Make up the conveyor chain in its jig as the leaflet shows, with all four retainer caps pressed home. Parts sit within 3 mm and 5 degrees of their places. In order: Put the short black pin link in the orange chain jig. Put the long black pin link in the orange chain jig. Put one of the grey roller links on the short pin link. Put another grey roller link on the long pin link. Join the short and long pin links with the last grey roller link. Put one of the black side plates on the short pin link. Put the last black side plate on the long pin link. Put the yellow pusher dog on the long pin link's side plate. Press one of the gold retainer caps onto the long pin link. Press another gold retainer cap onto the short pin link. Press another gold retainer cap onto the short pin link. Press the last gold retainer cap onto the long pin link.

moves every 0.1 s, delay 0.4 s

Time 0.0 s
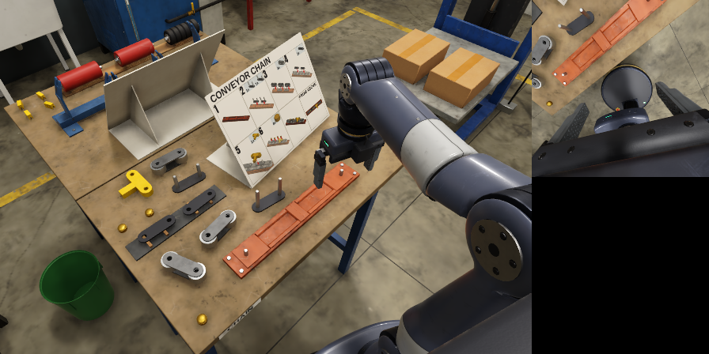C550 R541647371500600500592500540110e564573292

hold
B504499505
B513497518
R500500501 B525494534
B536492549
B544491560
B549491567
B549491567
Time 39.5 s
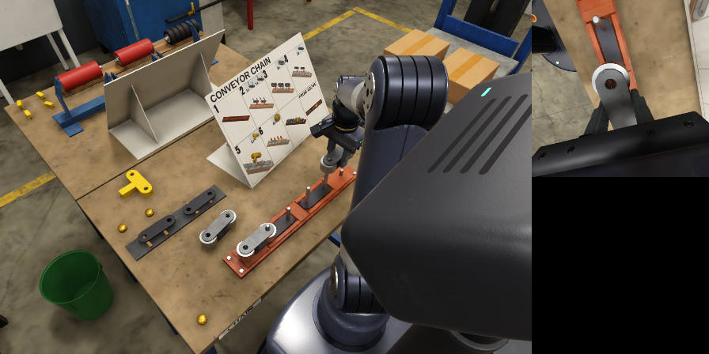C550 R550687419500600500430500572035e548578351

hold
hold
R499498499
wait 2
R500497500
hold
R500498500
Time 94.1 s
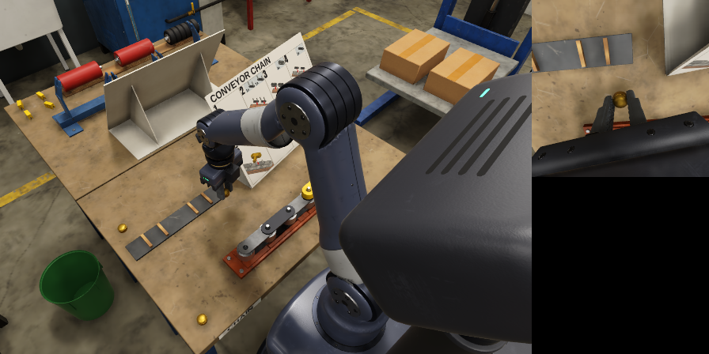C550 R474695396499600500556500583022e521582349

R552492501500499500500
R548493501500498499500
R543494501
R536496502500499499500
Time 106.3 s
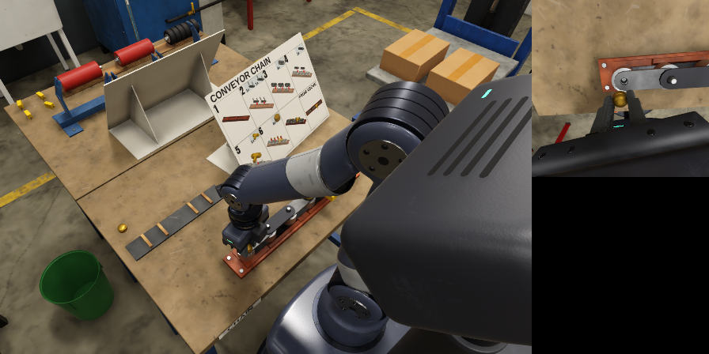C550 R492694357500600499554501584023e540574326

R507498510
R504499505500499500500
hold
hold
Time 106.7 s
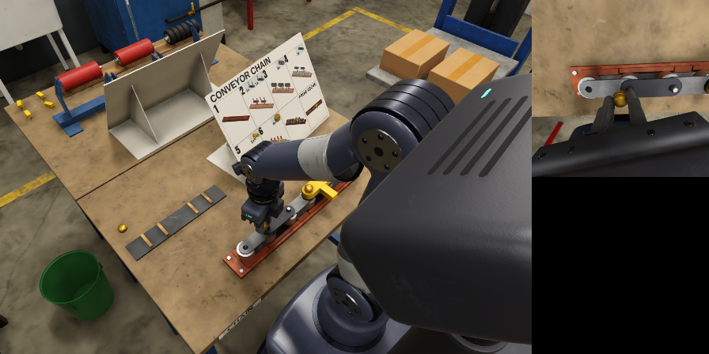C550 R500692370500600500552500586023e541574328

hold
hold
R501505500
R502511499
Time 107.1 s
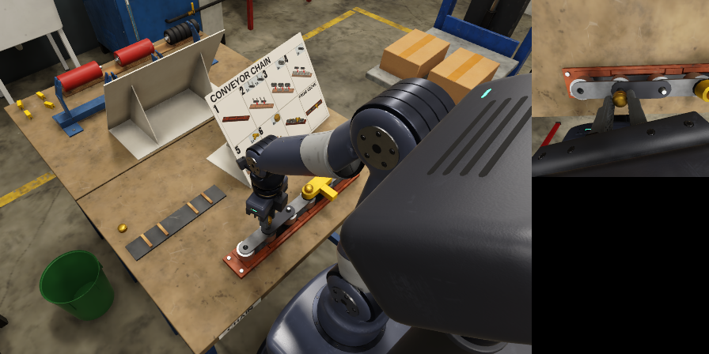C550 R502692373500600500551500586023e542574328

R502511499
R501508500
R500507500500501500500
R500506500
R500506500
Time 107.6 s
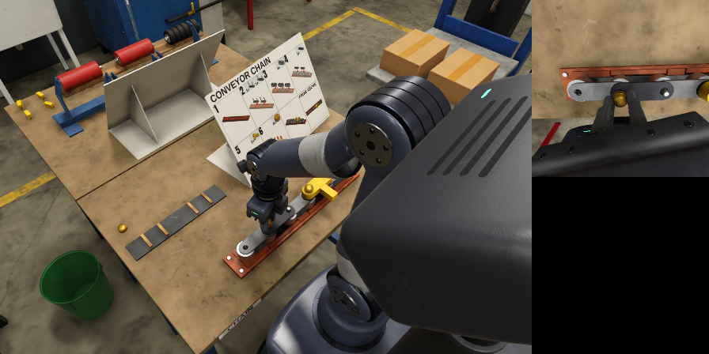C550 R502695372500600500551500586023e540574330

R500506500
R500507500
R500508500
R500509500
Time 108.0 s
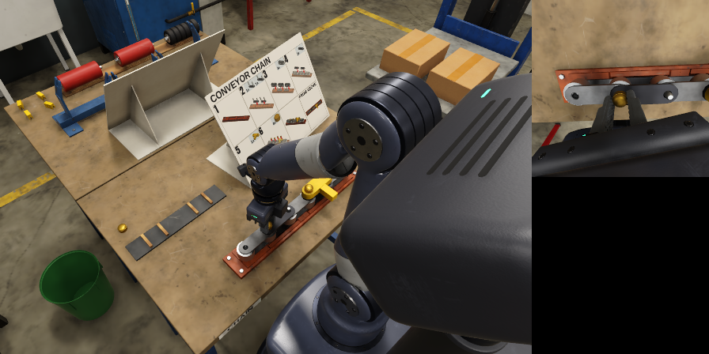C550 R502698372500600500552500586023e538574332

R500508500
R501505500
R501503500
R501502500
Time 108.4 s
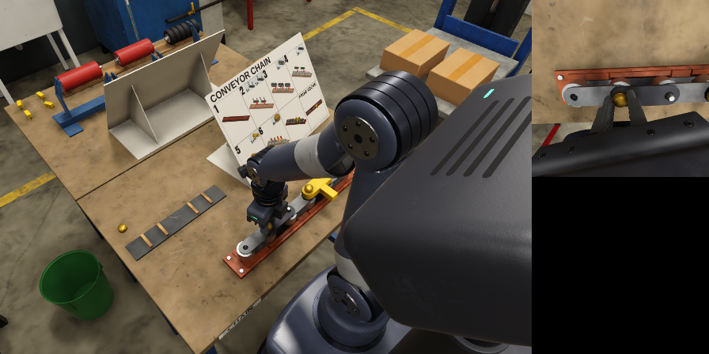C550 R502699372500600500552500586023e537574333

hold
hold
R500500500500500500500
hold
hold
hold
R500500500500500500523
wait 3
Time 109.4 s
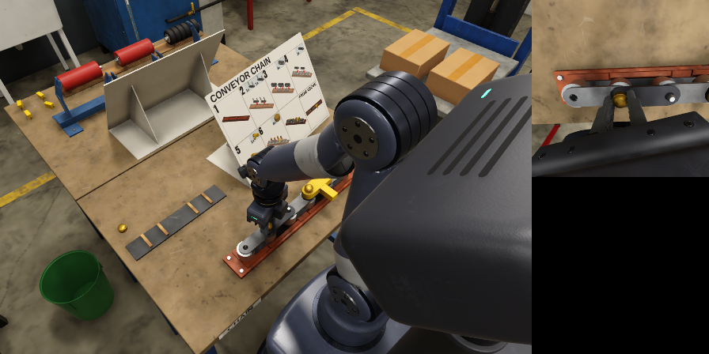C550 R502699372500600500552500586023e537574333

hold
hold
R501497501
R501489501
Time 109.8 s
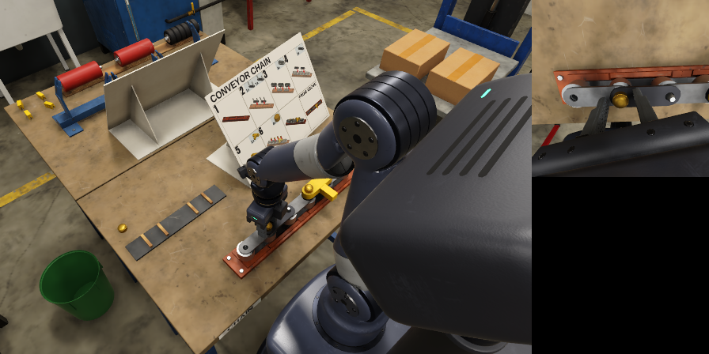C550 R502699372500600500552500586041e537574333

R495482501499500500500
R484480500
R471484502500501500500
R459493503
R451502504500502500500
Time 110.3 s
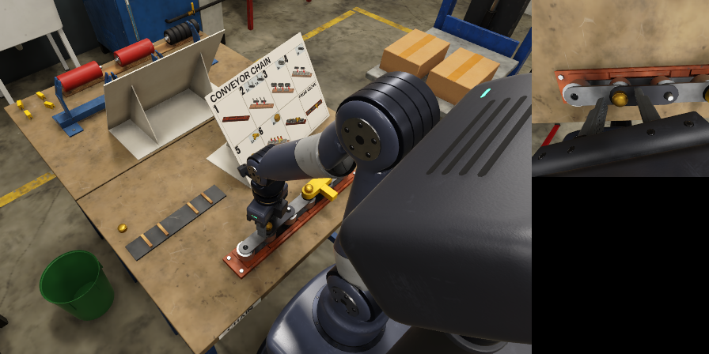C550 R502697373500600500552500586046e538574332

R450507504
R450508505500502500500
R451508506
R449508507500501501500
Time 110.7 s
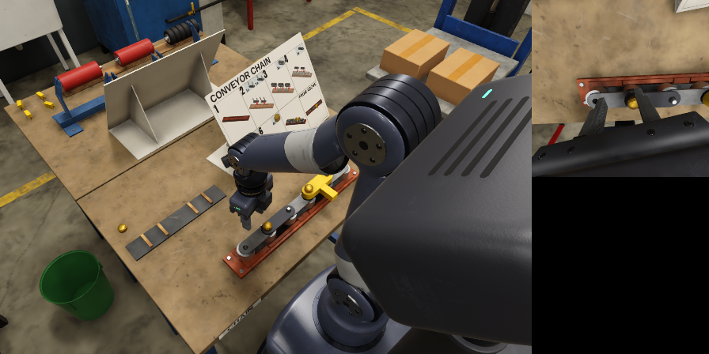C550 R490691373500600500552500585046e536574332

R449508506499502501500
R448508506
R448508506500501501500
R449507506500502501500
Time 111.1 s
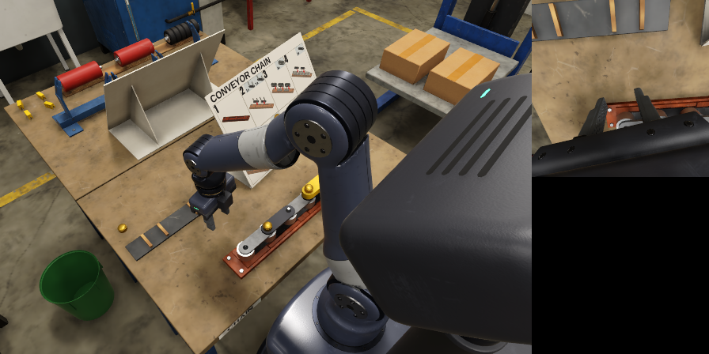C550 R468694375501600500555499584046e520579339

R450507506
R451507506500501501500
R450507505501502501500
R452507504
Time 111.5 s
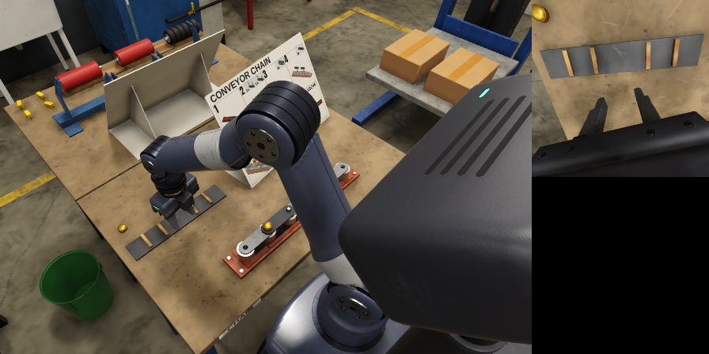C550 R445698377501600499556500583046e504588345

R457506504500501500500
R466505504
R473504502500501501500
R480502501
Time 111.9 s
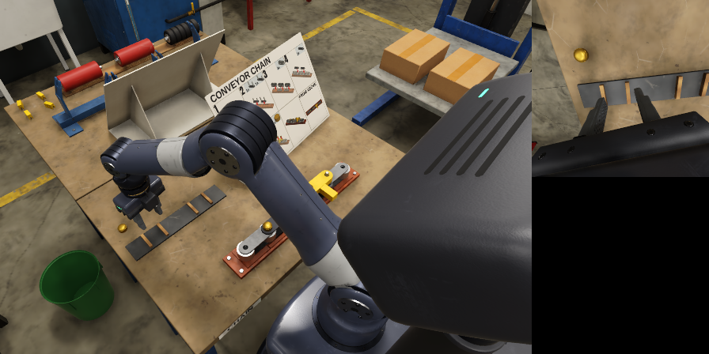C550 R423701379501600499559500581046e489600348

R489500500
R495500500
R499500500
hold
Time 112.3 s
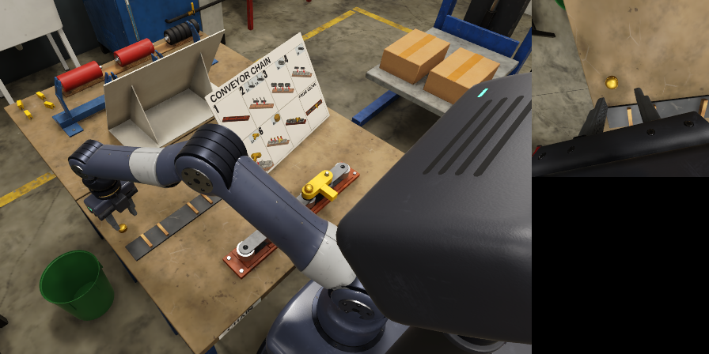C550 R407704380501600499560500580046e479612350

hold
hold
hold
hold
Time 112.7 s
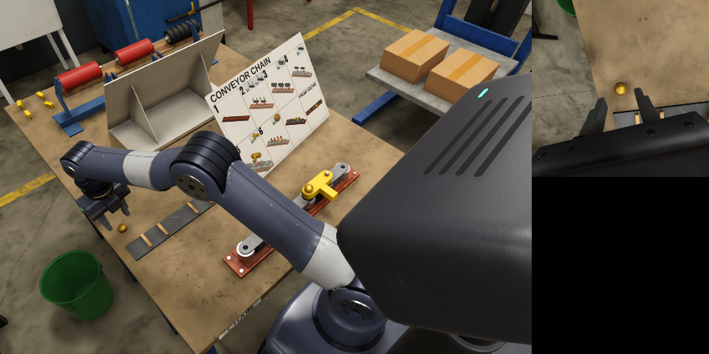C550 R403704380501600499560500580046e476615350

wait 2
R502504499
R502510499500501501500
R502513499
R502513500
R501512501
R501509500
R502507500
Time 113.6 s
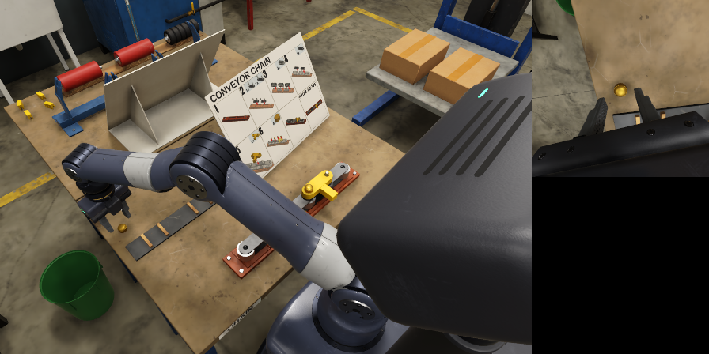C550 R403707379500600499561500580046e476616350

R502505500
hold
hold
hold
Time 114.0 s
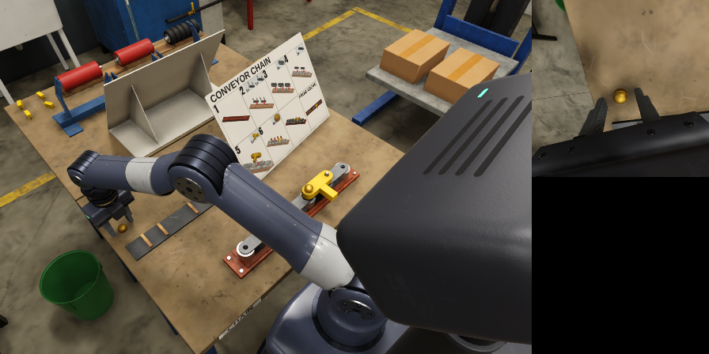C550 R403712380500600499561500579046e475618351

R501499499500500500460
R501499499500500500460
R501499500500500500460
R502498500500500500467
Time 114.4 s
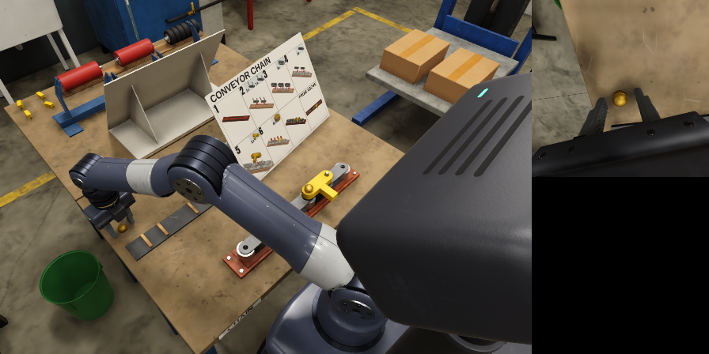C550 R404714380500600499561500579046e475619351

R502499500
hold
R501497500
R502490500
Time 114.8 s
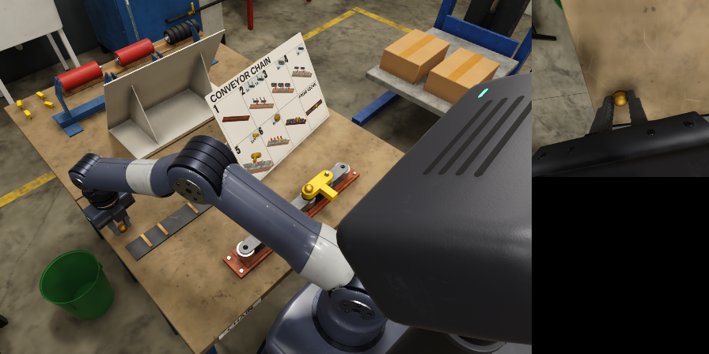C550 R404714380500600499561500579023e475619351

R505481500
R517477501
R531477502500499500500
R544482502500498500500
R551486502
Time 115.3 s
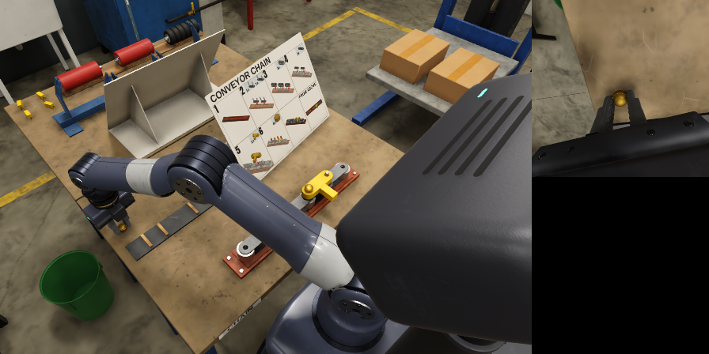C550 R404713379500600499561500579022e475618351

R553489502500499500500
R552491502500498500500
R553491502
R554490502500499499500
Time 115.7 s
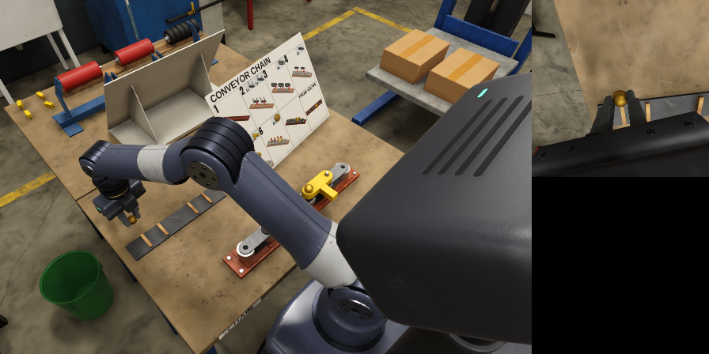C550 R413704380500600500560500580022e484606350

R553490502501498499500
R554491501
R554491500500499500500
R554491501500499500500
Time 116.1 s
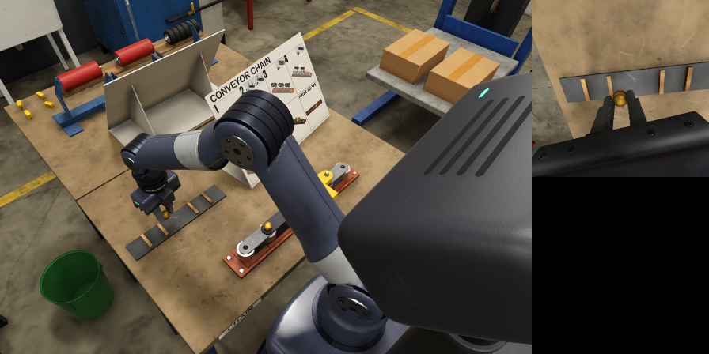C550 R438700382499600500558501582022e499592348

R553491501500498499500
R553491501
R553491501500499499500
R553492502500498500500
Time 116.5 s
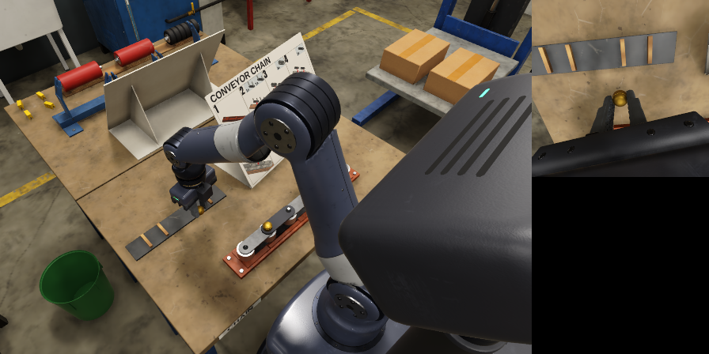C550 R461696383499600500556500583022e514583345

R553492502
R552491502500499499500
R548492502500499499500
R542495503500499499500
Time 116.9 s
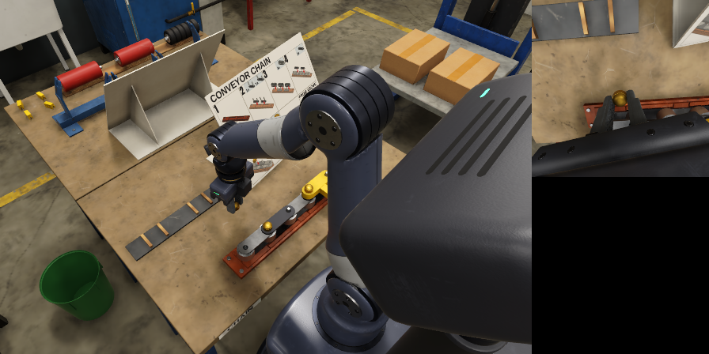C550 R484692384500600500554500584022e529577339

R532501502500499499500
R521506501
R511508501
R503507501
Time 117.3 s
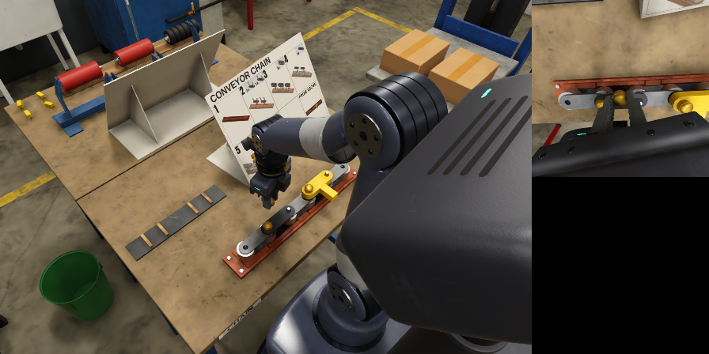C550 R506689385499600500552500585022e541574332

hold
hold
hold
hold
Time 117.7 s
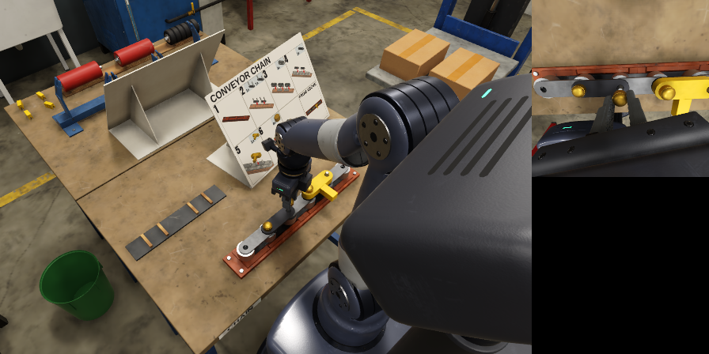C550 R516691385500600500552500586022e543574330

hold
R499500500
hold
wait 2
R500506500500499500500
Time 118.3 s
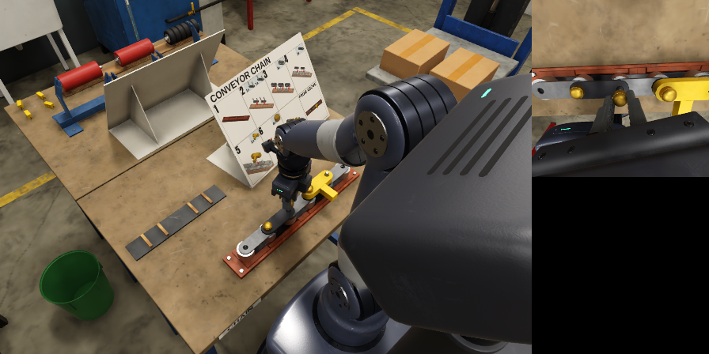C550 R516692385500600500552500586022e543574331

R501510499
R501510499
R501508500
R500507500
R500506500
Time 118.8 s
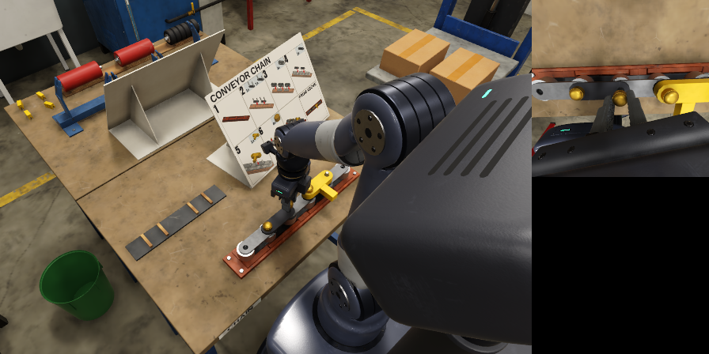C550 R516693385500600500551500586022e542574332

R500507500
R500508500
R500507500
R500508499
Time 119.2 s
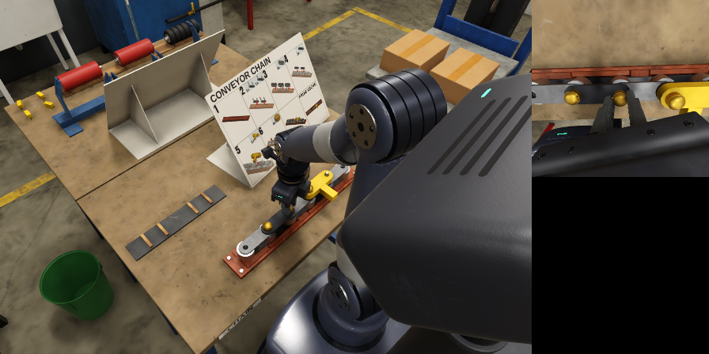C550 R516697385500600500551500586022e541574335

hold
hold
R500505499
R500503499
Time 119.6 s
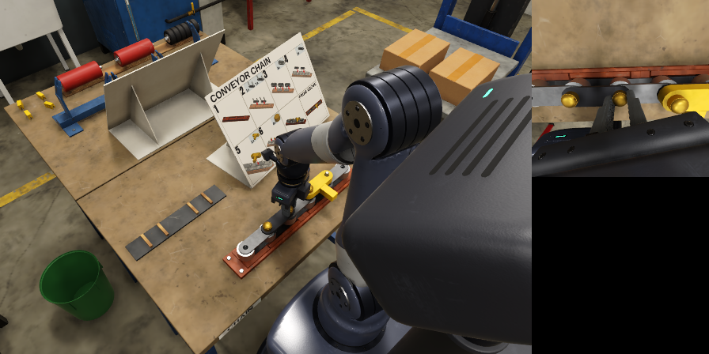C550 R516699385500600500551500586023e540575337

hold
hold
R500500500500500500500
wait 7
R500500500500500500523
hold
hold
hold
hold
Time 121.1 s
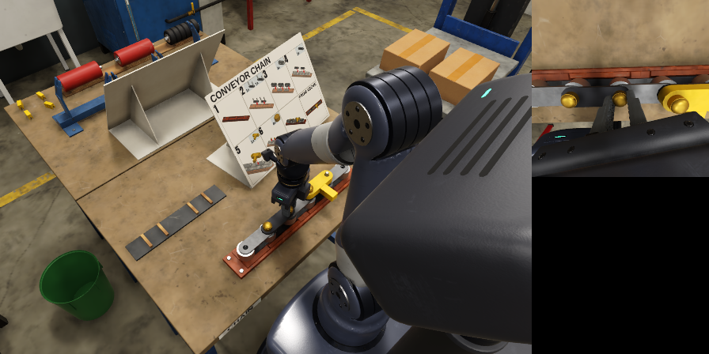C550 R516699385500600501551499586022e540575337

hold
hold
hold
hold
R500496500
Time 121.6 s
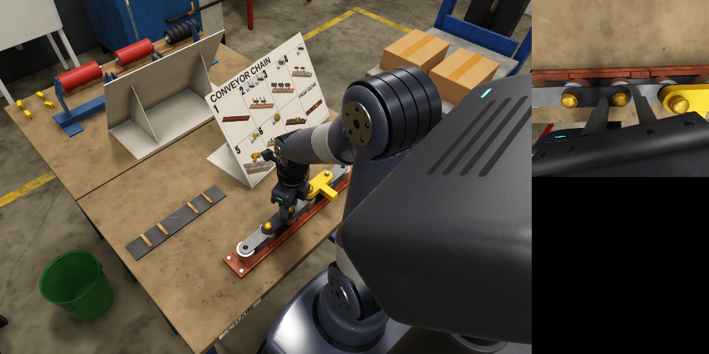C550 R516699385500600501551499586044e540575337

R500489499
R500480498
R500472498
R500467499
R500467500
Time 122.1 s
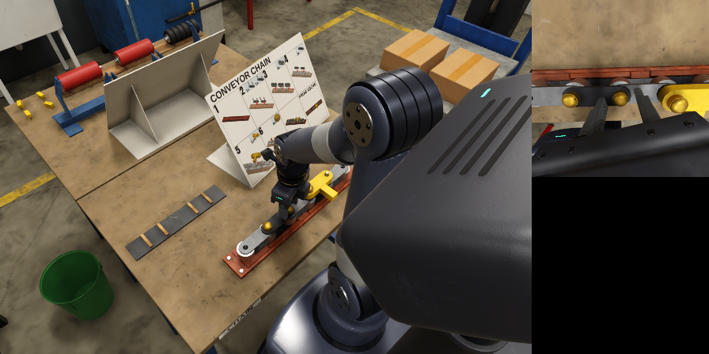C550 R516698385500600501551499586045e540575337

R500472501
R500478501
R501485500
R501491500
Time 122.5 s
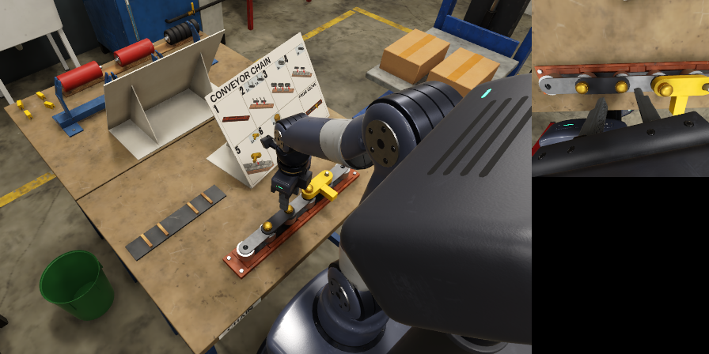C550 R516685385500600501551499586045e545573327

R500495501
hold
hold
hold
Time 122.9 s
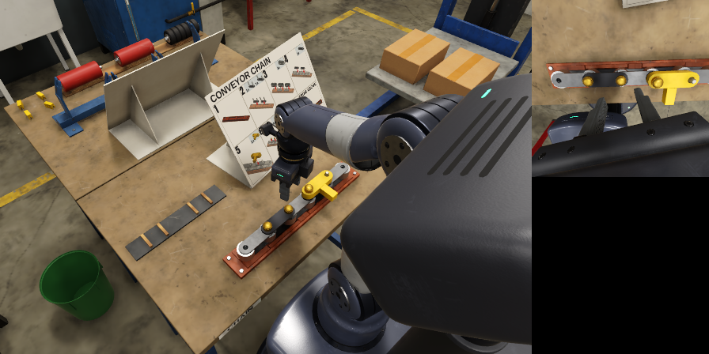C550 R516677385500600501551499586045e548573321

B499498500
B498493500
B496487500
B494480500
B491473500
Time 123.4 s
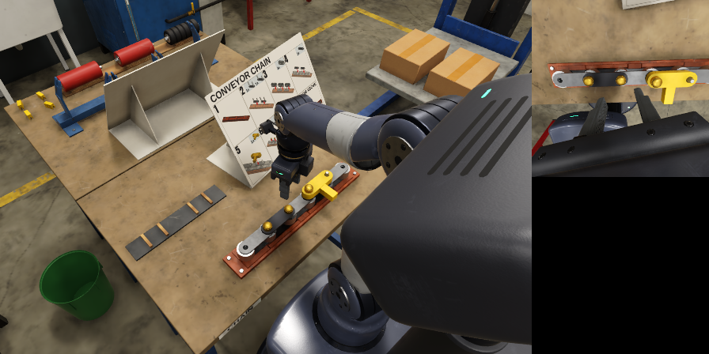C550 R515676385500600501551499586045e548573320

B489467500
B488462499
B486456499
B485451500
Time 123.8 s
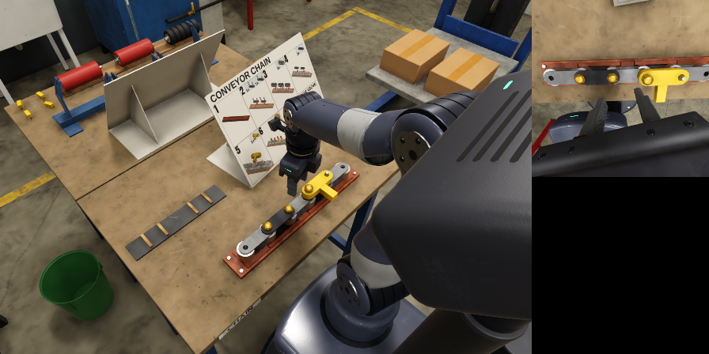C550 R520676387500600501551499586045e553573323

B483446500
B481441500
B480439499
B480436499
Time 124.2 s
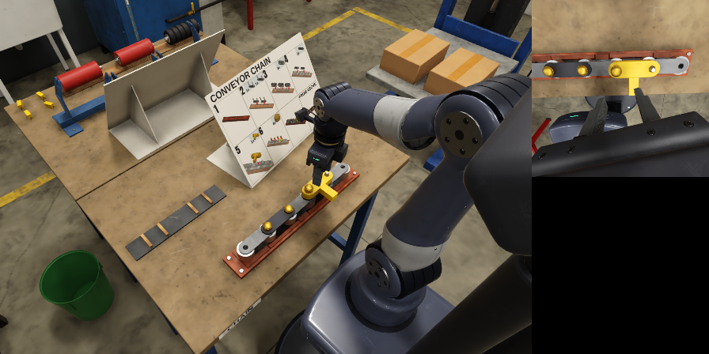C550 R538676396500600501551499586045e568573331

B479434500
B478432500
B478431499
B478430499
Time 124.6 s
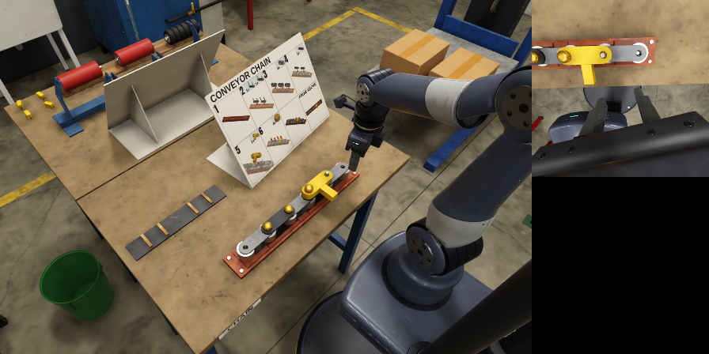C550 R562676409500600501551499586045e592573343

B478431500
B478432500
B479434499
B480436499
